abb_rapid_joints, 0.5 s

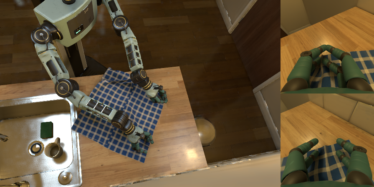R joints 71 28 -58 44 -130 40 -75, 796 -320 937, 80 0 -60, 0 -100 0, 44, tips 19 -30 131, 19 31 131, -19 31 131, -19 -31 131. L joints 86 -23 -107 19 -126 51 -20, 733 -56 943, 80 9 -60, 12 -99 2, 0, tips 19 2 131, 19 -7 132, -19 -22 129, -19 -7 126. Torso joints 652. Camera 764 -554 2048, -13 38 -92, 82 56 11
T_ROB_R: MoveAbsJ [70.8,28.5,-57.9,43.6,-130.0,40.5,-74.5], vmax, fine, tool0;
T_ROB_R: g_MoveTo 43.8;
T_ROB_R: Set_thumb [18.7,-29.5,131.2];
T_ROB_R: Set_index [18.6,30.5,131.3];
T_ROB_R: Set_middle [-18.6,31.5,130.9];
T_ROB_R: Set_ring [-18.6,-31.5,131.2];
T_ROB_L: MoveAbsJ [86.0,-22.9,-107.0,18.9,-125.7,51.4,-19.7], vmax, fine, tool0;
T_ROB_L: g_MoveTo 0.0;
T_ROB_L: Set_thumb [18.6,1.7,131.4];
T_ROB_L: Set_index [18.6,-7.1,132.4];
T_ROB_L: Set_middle [-18.6,-21.8,129.0];
T_ROB_L: Set_ring [-18.6,-7.2,125.9];
Set_torso [651.6];

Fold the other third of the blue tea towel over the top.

T_ROB_R: MoveAbsJ [70.7,28.3,-58.2,44.0,-130.7,40.6,-73.6], vmax, fine, tool0;
T_ROB_R: g_MoveTo 25.9;
T_ROB_R: Set_thumb [18.7,-20.2,131.2];
T_ROB_R: Set_index [18.6,20.6,131.3];
T_ROB_R: Set_middle [-18.6,23.8,131.0];
T_ROB_R: Set_ring [-18.6,-23.5,131.3];
T_ROB_L: MoveAbsJ [85.8,-23.3,-106.9,18.0,-125.6,51.1,-20.3], vmax, fine, tool0;
T_ROB_L: Set_thumb [18.6,-28.7,108.5];
T_ROB_L: Set_index [18.6,36.6,94.8];
T_ROB_L: Set_middle [-18.6,14.3,108.6];
T_ROB_L: Set_ring [-18.6,-35.3,98.9];
